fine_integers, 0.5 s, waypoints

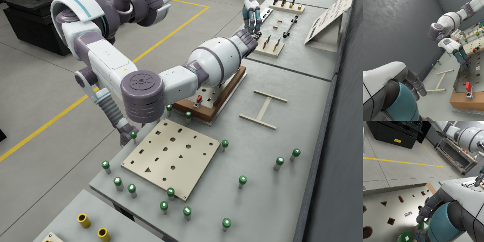R 551 167 934, 0 3 -100, -65 76 2, 13, tips 22 41 153, 34 74 155, 9 76 154. L 523 484 1028, 29 -29 -91, -64 65 -41, 50, tips 21 -23 154, 30 -93 154, 6 -93 154. Base. Camera 925 -699 1567, -41 57 -71, 82 58 0
55078,16692,93432,-10752,29398,386,1334,2232,4096,15315,3446,7357,15508,890,7584,15425,52266,48409,102844,-11084,27032,-5763,4973,2061,-2320,15353,3012,-9323,15436,610,-9343,15416,0,0,0

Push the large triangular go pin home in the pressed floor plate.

55086,16678,92863,-10757,29390,374,1432,2226,3998,15312,3444,7457,15505,894,7690,15423,52260,48426,102861,-11082,27030,-5762,4940,2078,-2313,15350,3009,-9326,15433,613,-9346,15411,-3,-18,0
